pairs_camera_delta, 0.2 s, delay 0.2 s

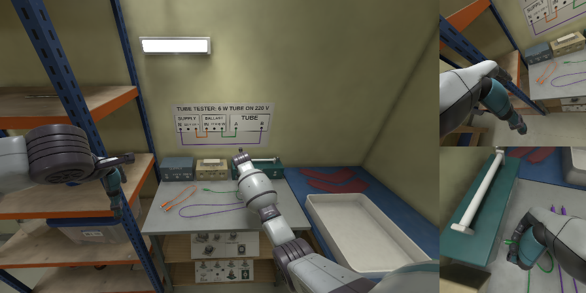R 139 214 1025, -36 52 77, 91 37 18, 0, tips 24 42 133, 27 69 136, 9 55 83. L -305 145 500, 0 86 51, 42 47 -78, 119, tips 21 14 152, 30 -130 154, 6 -130 154. Base. Head -25 31. Camera 743, 0 -86 -51

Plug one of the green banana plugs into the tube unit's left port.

R: position x=-2 y=-4 z=+7 rotation rx=-1.0 ry=+2.1 rz=+1.3 thumb thumb_x=+0 thumb_y=+3 thumb_z=-1 index index_x=+0 index_y=-3 index_z=-2 middle middle_x=+0 middle_y=+0 middle_z=-1 | L: position x=+0 y=+0 z=+0
